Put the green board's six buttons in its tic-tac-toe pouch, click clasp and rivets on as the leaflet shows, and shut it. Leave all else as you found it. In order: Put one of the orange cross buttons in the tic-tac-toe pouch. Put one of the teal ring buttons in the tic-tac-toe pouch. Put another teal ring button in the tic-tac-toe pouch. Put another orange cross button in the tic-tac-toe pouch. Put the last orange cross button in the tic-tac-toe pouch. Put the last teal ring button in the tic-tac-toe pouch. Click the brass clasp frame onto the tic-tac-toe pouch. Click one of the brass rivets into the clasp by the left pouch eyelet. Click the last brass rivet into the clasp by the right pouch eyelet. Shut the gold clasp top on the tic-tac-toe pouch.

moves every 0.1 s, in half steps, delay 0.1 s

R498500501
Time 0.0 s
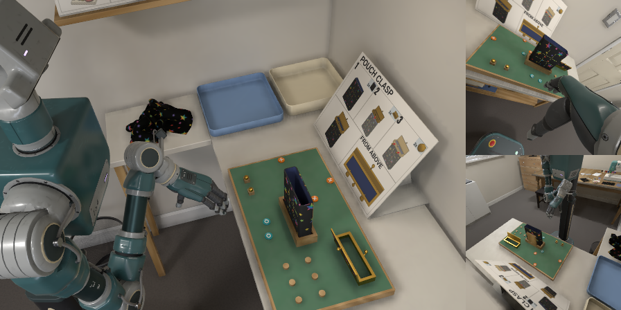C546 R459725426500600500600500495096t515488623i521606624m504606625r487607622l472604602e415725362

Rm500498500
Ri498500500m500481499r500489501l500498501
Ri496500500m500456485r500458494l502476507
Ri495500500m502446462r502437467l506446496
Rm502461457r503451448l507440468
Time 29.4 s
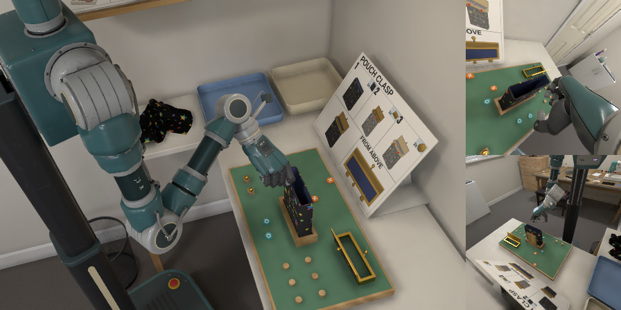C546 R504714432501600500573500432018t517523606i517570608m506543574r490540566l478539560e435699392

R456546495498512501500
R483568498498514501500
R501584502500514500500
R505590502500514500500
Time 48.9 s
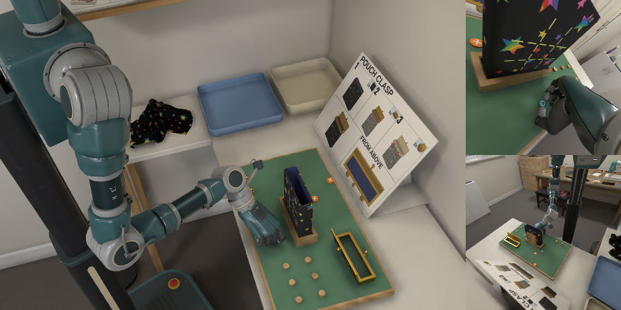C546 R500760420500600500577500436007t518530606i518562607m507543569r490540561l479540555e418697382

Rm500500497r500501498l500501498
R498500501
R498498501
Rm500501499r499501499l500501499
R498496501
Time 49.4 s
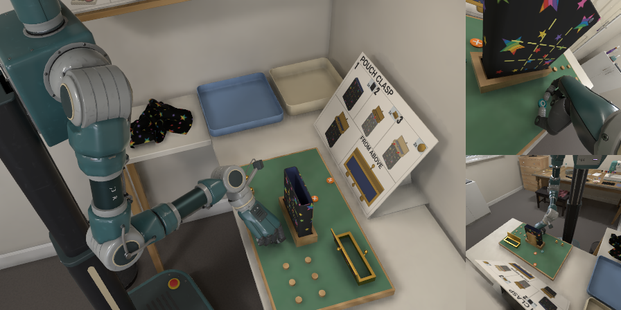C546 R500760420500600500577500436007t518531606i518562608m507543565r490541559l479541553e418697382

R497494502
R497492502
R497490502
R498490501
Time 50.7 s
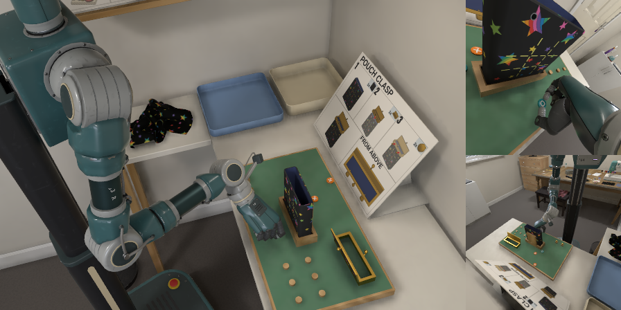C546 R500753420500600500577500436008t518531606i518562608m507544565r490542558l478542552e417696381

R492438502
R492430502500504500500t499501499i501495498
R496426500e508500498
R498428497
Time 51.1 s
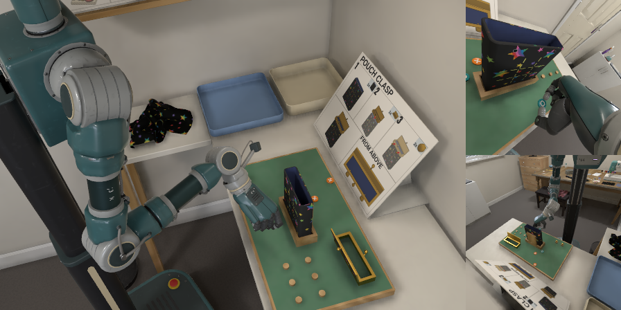C546 R498741420500600500576500435008t518530606i518562608m507544565r490542558l478542552e416696381

R503426494
R503424494
R506424494
R509428495
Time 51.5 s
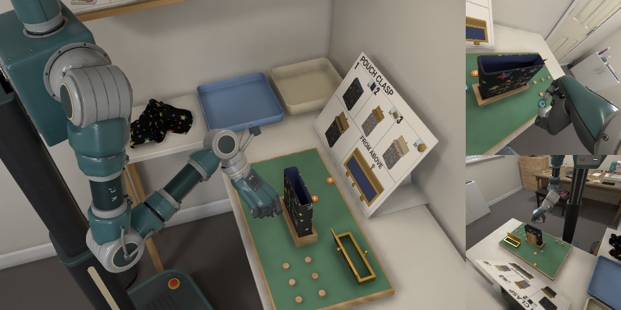C546 R499726419500600500575500434008t518530606i518562608m507544565r490542558l478542552e418696381

R523444501
R540462505
R557480511
R568490515
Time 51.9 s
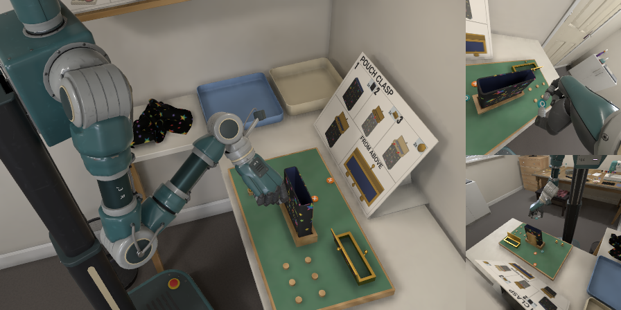C546 R503715419500600500575500434008t518530606i518562608m507544565r490542558l478542552e426698384

R569496516
R565498514
R550504511
R534512508
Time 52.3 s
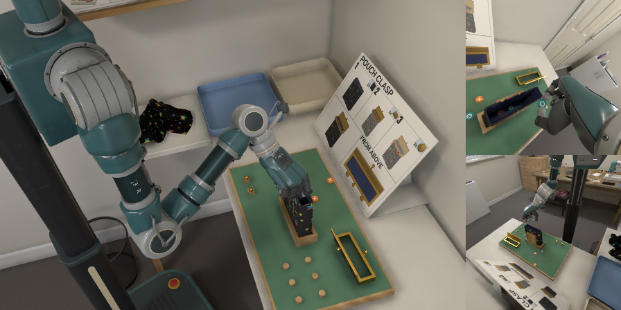C546 R517714421500600500575500434008t518530606i518562608m507544565r490542558l478542552e439698390

R516520505
R505522502
R497518499
R497510499
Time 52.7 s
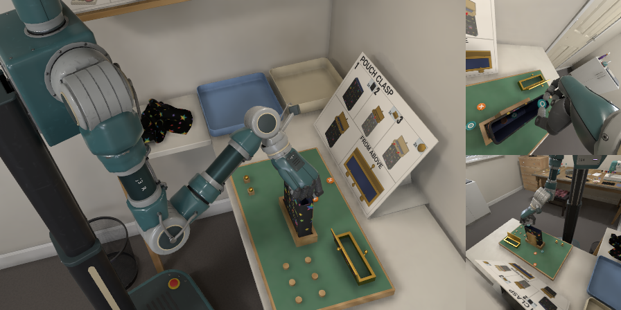C546 R523717422500600500575500434008t518530606i518562608m507544565r490542558l478542552e441698391

hold
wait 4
R496498500
hold
hold
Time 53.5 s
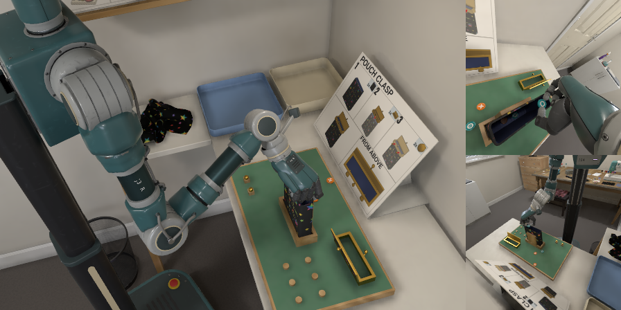C546 R523718422500600500575500434008t518530606i518562608m507544565r490542558l478542552e441698391

hold
Rt499501499i500498499
Rt500501500i500499500
Rt500499500i500501500
Rt500498500i500502500
Rt500497501i500503500
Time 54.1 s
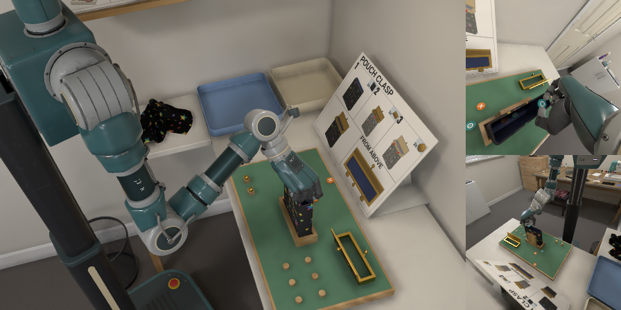C546 R522719422500600500575500434008t517530607i518562608m507544565r490542558l478542552e441698391

Rt500495500i500505500m500500502r500499502l500499501
Rt500495500i499506500m500499505r500500503l500500503
Ri499505500m500499507r500500504l501498504
Rm500500506r500500504l500499503
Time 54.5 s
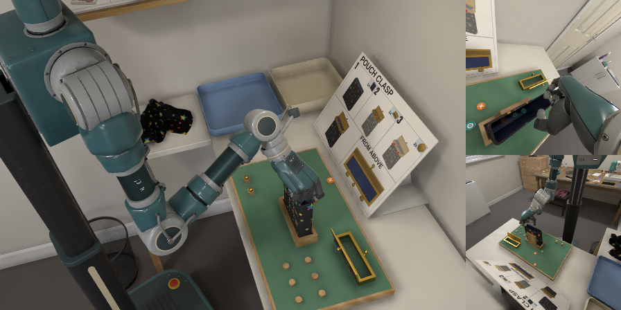C546 R522718422500600500575500434016t517525607i518568608m507544567r490541560l478541554e441698391

Rm500500504r500500502
Rr500500502l500500502
Rm500500501r500500502
hold
Rm500500501l501500501
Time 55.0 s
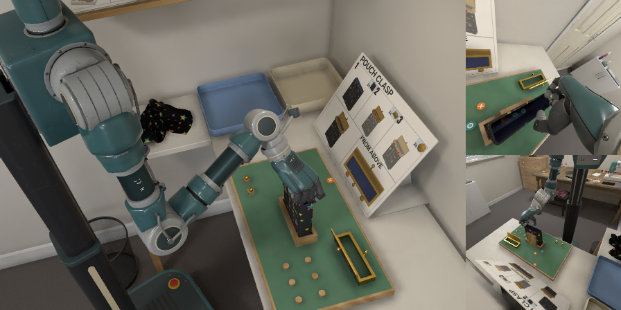C546 R522718422500600500575500434019t517523607i517570608m507543573r490541564l478540558e441698391

Rr500499501
hold
R496492500r500499501l500499501
R497484502
R502480508
R507482517500502500500
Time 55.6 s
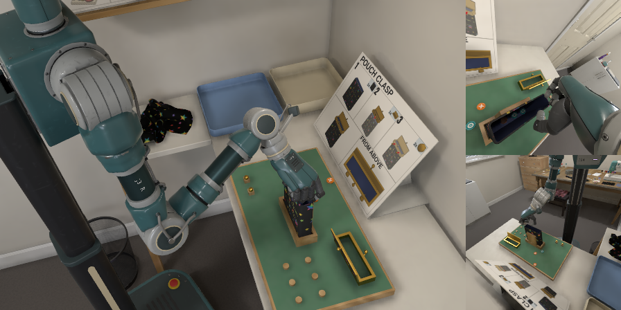C546 R522717422500600500575500434019t517523607i517570608m507543574r490540566l478539560e441698391

R513486532
R517492546
R523496561500502500500
R529500571
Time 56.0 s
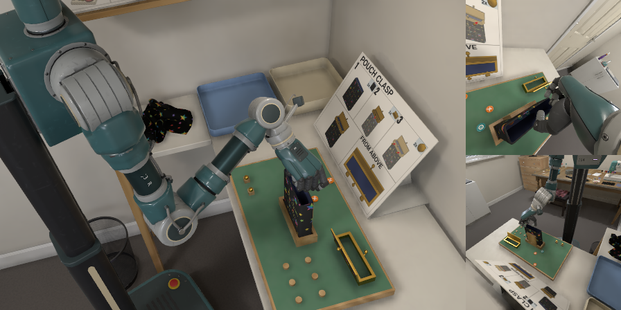C546 R526714429500600500574500433019t517523607i517570608m507543574r490540566l478539560e446698396

R532502581500504500500
R533502587e545484567
R531504588499502498500e545480567
R531504584499502498500e539476565
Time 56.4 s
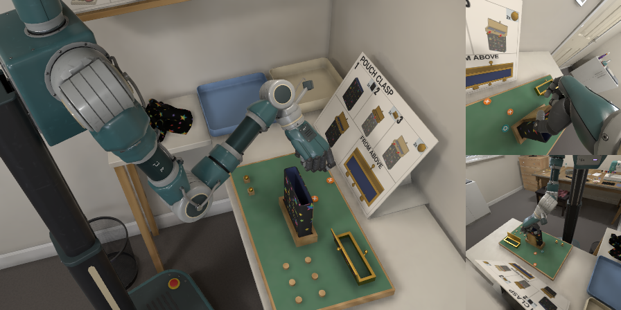C546 R533715446500600500573500431019t517523607i517570608m507543574r490540566l478539560e454696410

R532508576502504499500e534474564
R531516567502506499500e531474558
R528540549500508500500e522480543
R525562532500508500500
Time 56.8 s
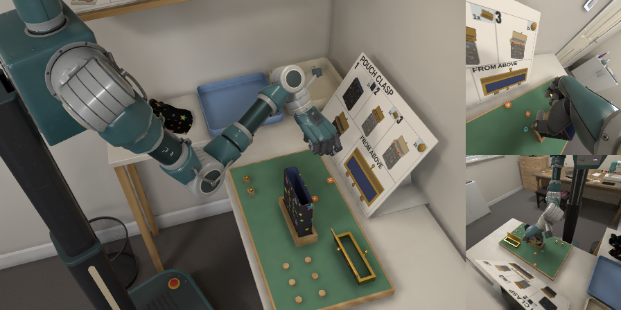C546 R540718460500600499570500429019t517523607i517570608m507543574r490540566l478539560e461691422

R523578517502510499500
R520582512502510499500
R520582512502510499500
R519582513501510497500
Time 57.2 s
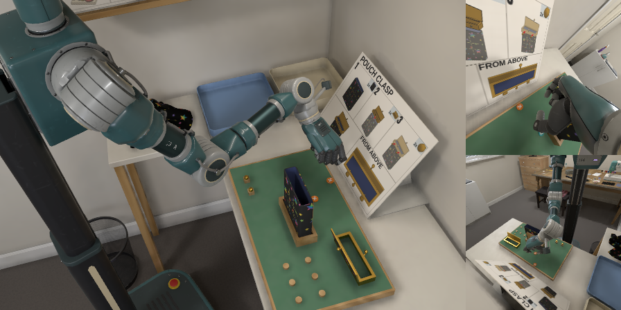C546 R545734464499600500565500424019t517523607i517570608m507543574r490540566l478539560e464688428

R515576510501508497500e532474521
R508570507500506500500e535472517
R505560502500504500500
R502552503
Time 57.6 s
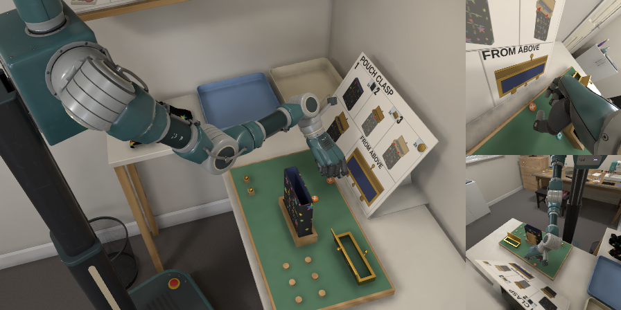C546 R549750466499600499561500421019t517523607i517570608m507543574r490540566l478539560e470683432

R499540503
R498528501
R496518497
R497508499
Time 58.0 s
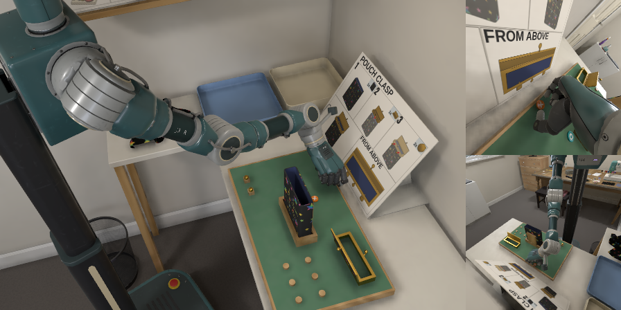C546 R549758466500600500561500421019t517523607i517570608m507543574r490540566l478539560e473679436

hold
hold
R496498500
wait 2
R496500497
R496502497
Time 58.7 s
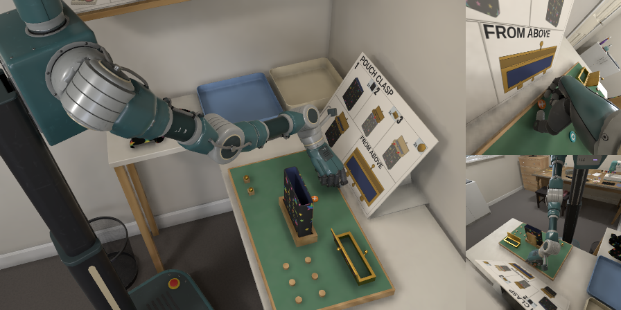C546 R549759466500600500561500421019t517523607i517570608m507543574r490540566l478539560e474678437

R498504497
R499502498
R497502499
R498502501
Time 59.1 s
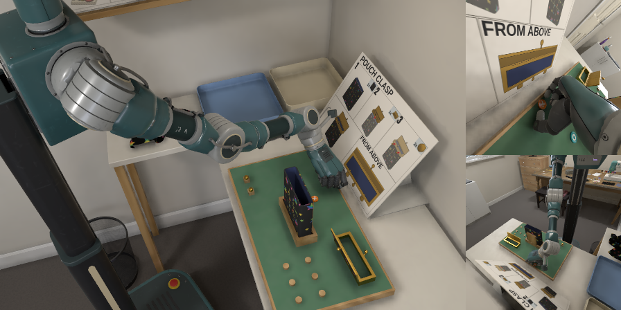C546 R549760466500600500561500421019t517523607i517570608m507543574r490540566l478539560e474678437

hold
R496500500
hold
hold
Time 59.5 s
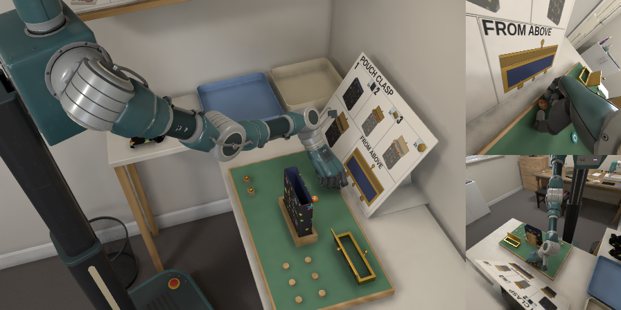C546 R549760466500600500561500421018t517523607i517570607m507543574r490540566l478539560e475677437

Rt500503499i500498500
Rt500505500i500495501
hold
Rt500503500i500495500
Ri500495500
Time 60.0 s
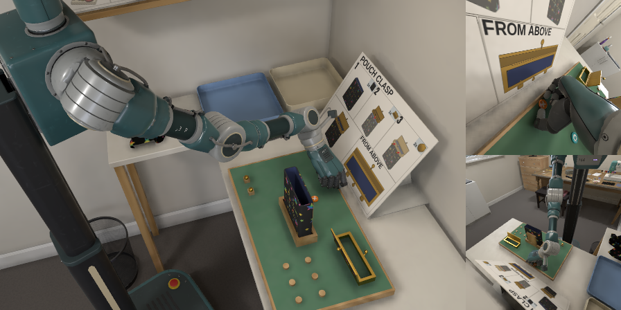C546 R549760466500600500561500421013t517527607i517567608m507543574r490540566l478539560e474677437

Rt500502500i500495500
Rt500502500i500496501
Rt500499500i500499500
Rt500502498i500498498m500500498r500500498l501501498
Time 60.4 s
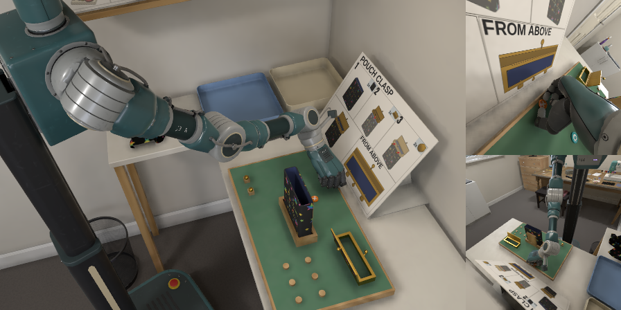C546 R549760466500600500561500421009t517529607i518562608m507543574r490540566l478539560e474677437

Rm500500497r500500497
Rt501504499i501496499m500500497r500500497l501500497
Rm500500497r500500497l500500498
R497498499m500500497r500500497l500500498
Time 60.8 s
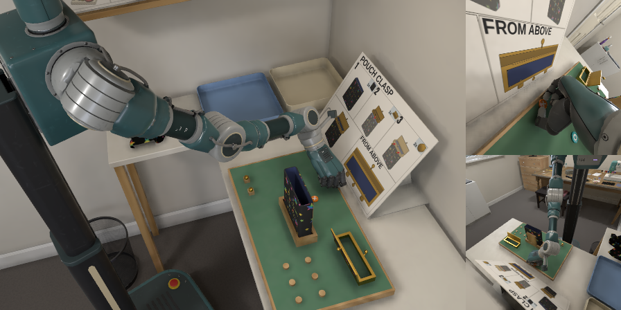C546 R549760466500600500561500421008t517530606i518562607m507543571r490540563l479540557e474677437

Rm500500497r500500497l500500498
Rm500500497r500500497l501501498
hold
Rm500500497r500501498l500501498
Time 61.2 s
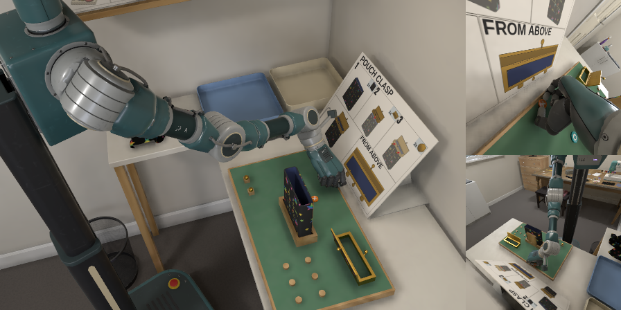C546 R549760466500600500561500421007t518530606i518562608m507543567r490540560l479540554e474677437

hold
R497498499
R497494499m500501499r500501499
R496492497
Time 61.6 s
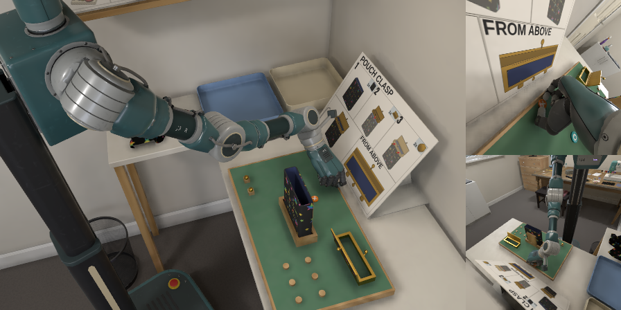C546 R549760466500600500561500421007t518530607i518562608m507544565r490541558l478541553e474677437

R496490497
R496490500
R496490500e505500493
R496490500
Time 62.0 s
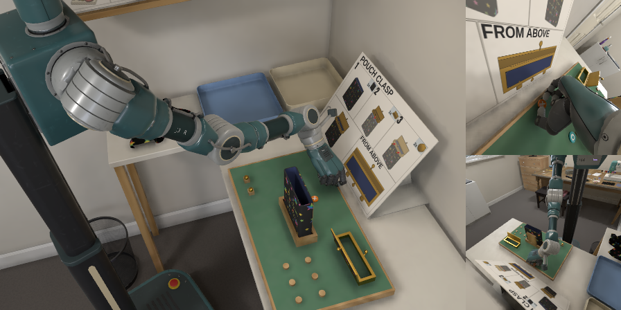C546 R549759466500600500561500421008t518530607i518562608m507544564r490541558l478541553e473679436

hold
hold
hold
R497492499
R497484499
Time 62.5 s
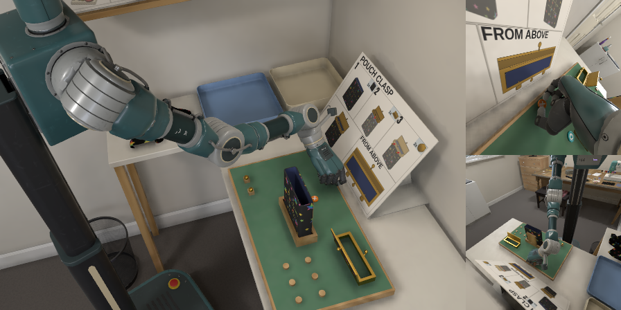C546 R549758466500600500561500421008t518530607i518562608m507544564r490541558l478541553e473679435

R495474498
R496466500
R493456499
R493444499
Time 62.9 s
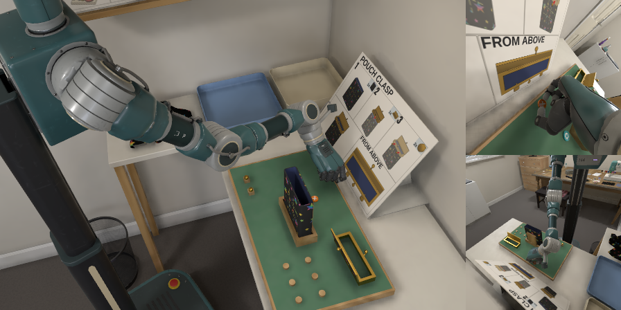C546 R549753466500600500561500421008t518530607i518562608m507544564r490541558l478541553e472681433

R490436494500498500500
R488430491
R480430486500494500500
R474430482500492500500e485520465
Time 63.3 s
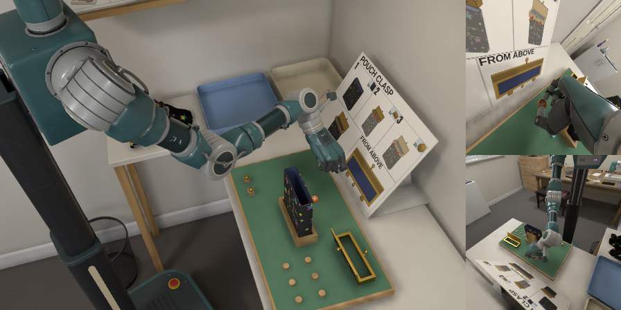C546 R547741465500600500562500421008t518530607i518562608m507544564r490541558l478541553e468685429

R472430479500490500500
R474430478498490501500
R475430480498490501500
R475432480500492500500
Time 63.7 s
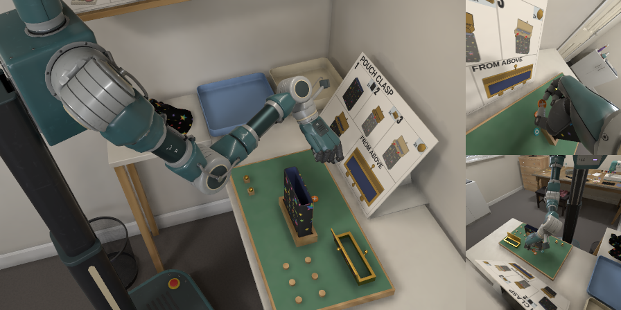C546 R543727461500600500567500425008t518530607i518562608m507544564r490541558l478541553e465689422

R470438476500492500500
R464448470498492501500
R457466460498494501500
R453484453500494500500
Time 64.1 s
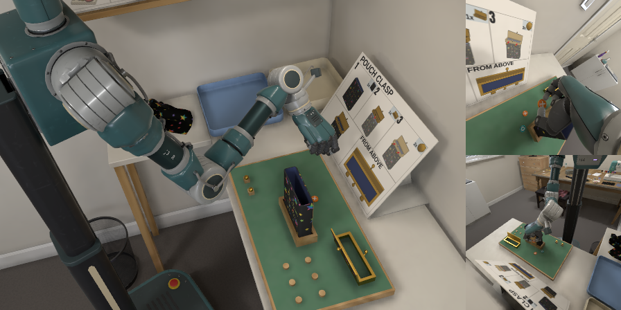C546 R537714456500600500571500430008t518530607i518562608m507544564r490541558l478541553e462692417

R447496447e449524462
R447500447500496500500e444522462
R450500448498496501500
R456502451
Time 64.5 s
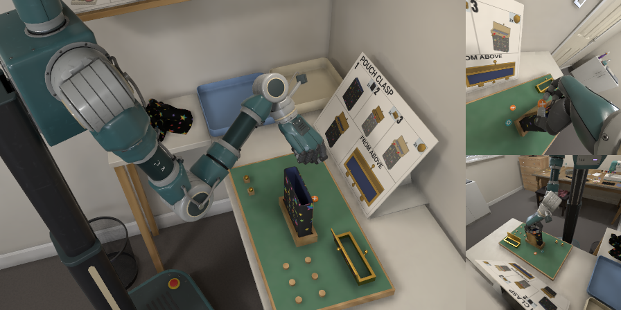C546 R527713446500600501573500432008t518530607i518562608m507544564r490541558l478541553e453696409

R464510461500498500500
R473516472500498500500
R482520485
R490522494
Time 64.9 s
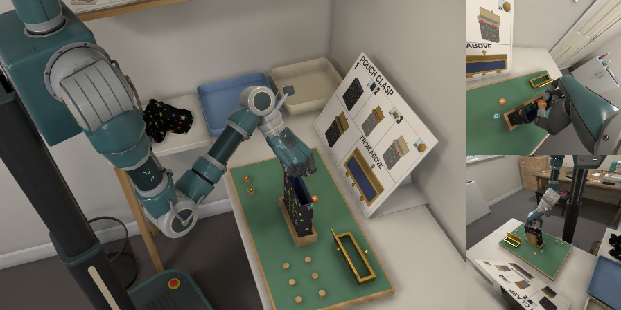C546 R520714437500600500575500434008t518530607i518562608m507544564r490541558l478541553e445698401

R496518500
R497512502
hold
hold
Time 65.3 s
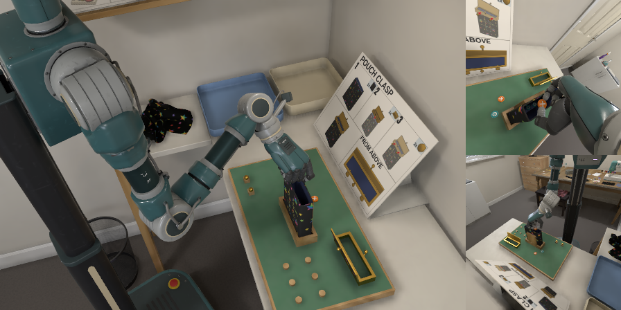C546 R519718437500600500575500434008t518530607i518562608m507544564r490541558l478541553e443699399

hold
Rt499501499i500498499
Rt500499500i500499500
Ri500501500
Rt500498500i500502500
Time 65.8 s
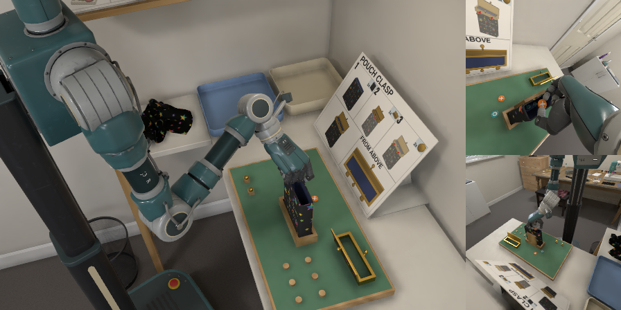C546 R519718437500600500575500434008t518530607i518562608m507544564r490541558l478541553e443699399

Rt500498500i500503500
Rt499495500i499506500m500499503r500500502l500500502
Rt499495500i499507500m500499506r500498503l500499504
Rm500500506r500499506
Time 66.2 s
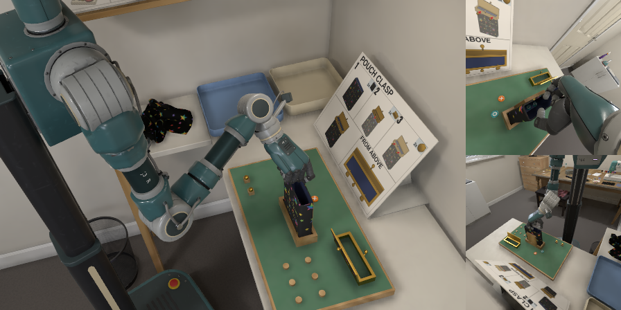C546 R519718437500600500575500434013t518527607i518566608m507544565r490541558l478541553e443699399

Rm500500506l500500503
Rr500501503l500500502
Rm500500503r500500502
Rr500500502l500500501
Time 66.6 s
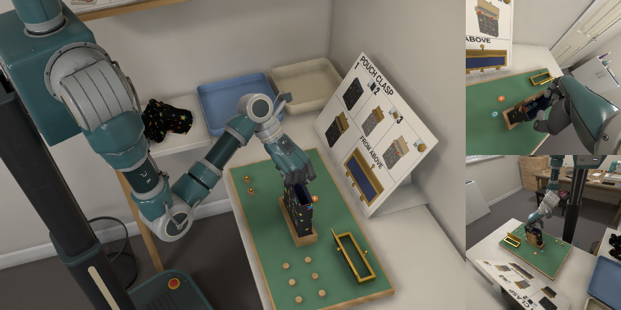C546 R519718437500600500575500434019t517523607i517571608m507543573r490540564l478540557e443699399

Rl501500501
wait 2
R498492501l500499501
R499486503
R505482509
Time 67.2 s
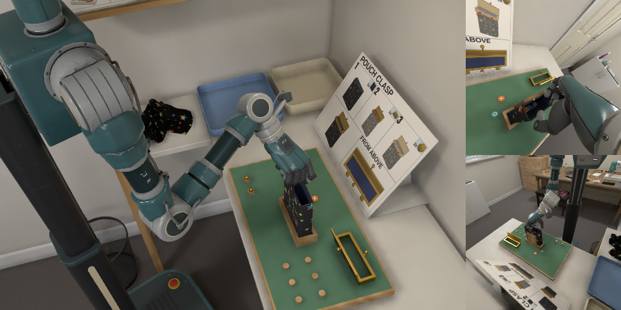C546 R519717437500600500575500434019t517523607i517571608m507544574r490540566l479539559e443699399

R512484514498502501500
R525488525497506502500
R538492534497508502500
R551496545497508502500
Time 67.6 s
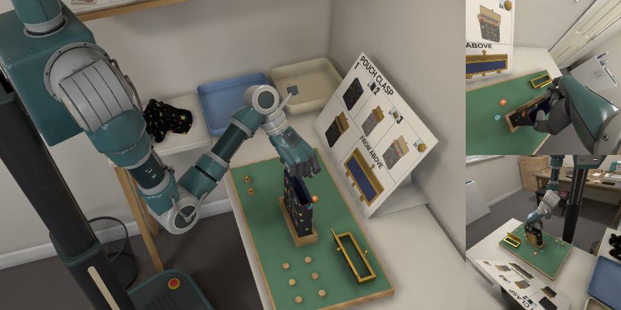C546 R523715440499600499573500432019t517523607i517571608m507544574r490540566l479539560e447698404

R559502552496510505500
R560506553496512505500e563470563
R555512549496512505500
R537534532494512506500
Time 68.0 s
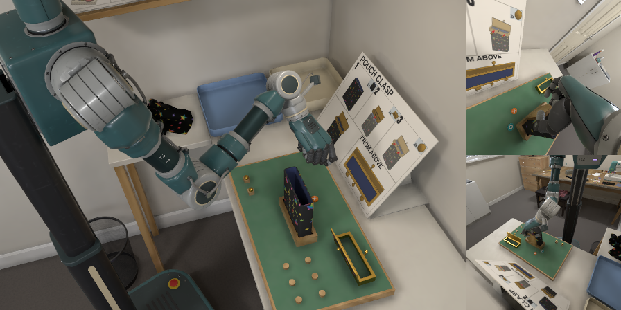C546 R535716450495600496568500426019t517523607i517571608m507544574r490540566l479539560e459693416

R515556514492512509500
R500576500490512510500
R495584496492512509500
R493590492492512511500
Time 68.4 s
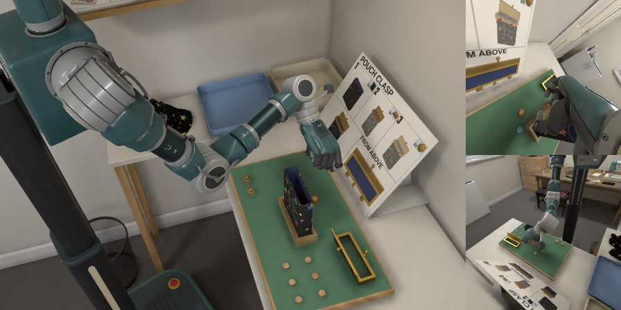C546 R539728452488599490561500421019t517523607i517571608m507544574r490540566l479539560e464689424

R493588492492510511500
R492582493493508508500e520484514
R487574493494506506500
R486562492497504504500
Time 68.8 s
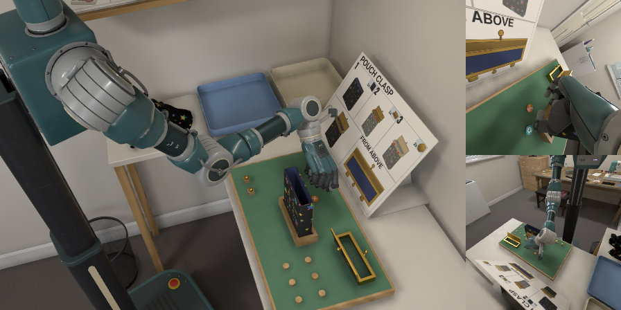C546 R538746451480597486556500417019t517523607i517571608m507544574r490540566l479539560e466687428

R484552495499502503500
R486540496498502501500
R491530496498502501500
R494518497
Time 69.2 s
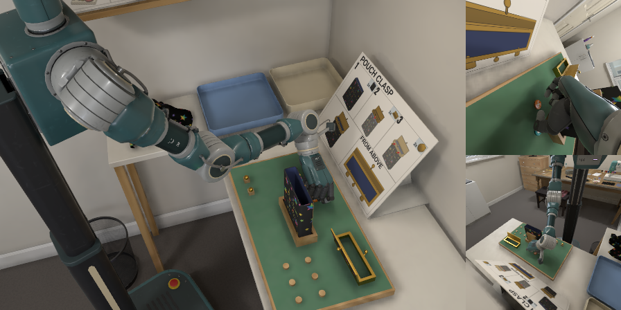C546 R535756450477596485554500416019t517523607i517571608m507544574r490540566l479539560e467685429

R494508497
R495502498500500500500
hold
hold
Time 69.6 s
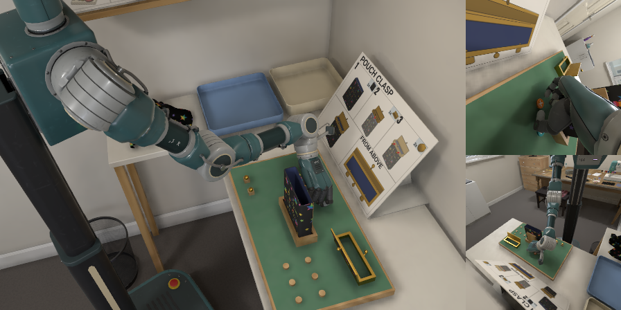C546 R534758449477596485554500416019t517523607i517571608m507544574r490540566l479539560e468685430

R498500501
R497504502
R496506500
R496506500
hold
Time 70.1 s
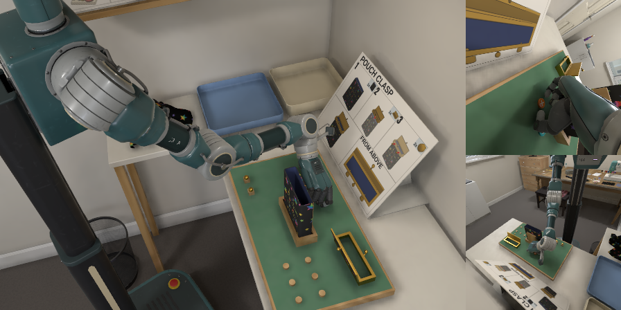C546 R534759449477596485554500416019t517523607i517571608m507544574r490540566l479539560e468685430

R498502501
hold
hold
hold
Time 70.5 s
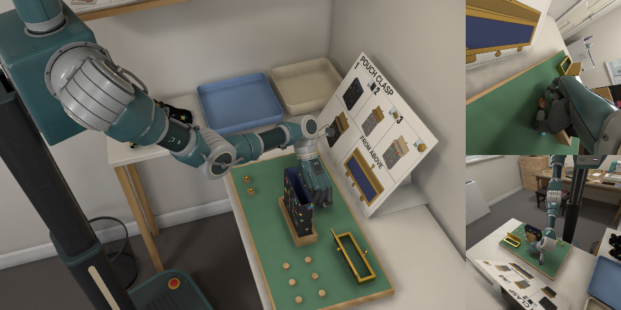C546 R534760449477596485554500416019t517523607i517571607m507544574r490540566l479539560e468684431

R498500501t500505499i500495500
hold
R498500501t500504500
Ri500496500
Rt500501500i500496501
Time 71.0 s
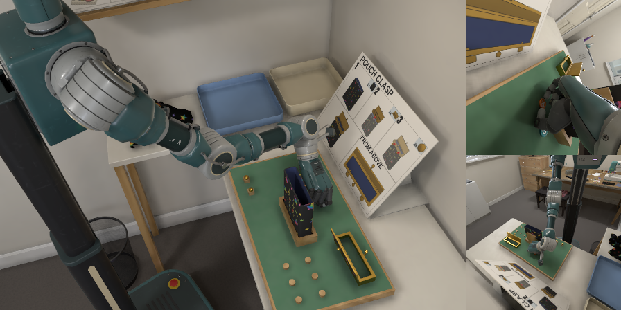C546 R535760449477596485554500416012t517528606i517566607m507544574r490540566l479539560e469684431

Rt500502500i500496501
Rt500503500i500496501
Rt501504500i501495500
Rt500501499i500498499
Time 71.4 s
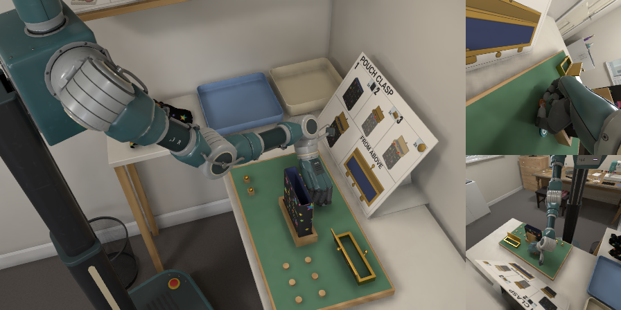C546 R535760449477596485554500416008t517530607i518562608m507544574r490540566l479539560e469684431

Rt501502498i501497498m500500497r500500497l501500498
hold
Rt501504499i501496499m500500497r500500497l501500497
R497500499m500500497r500500497
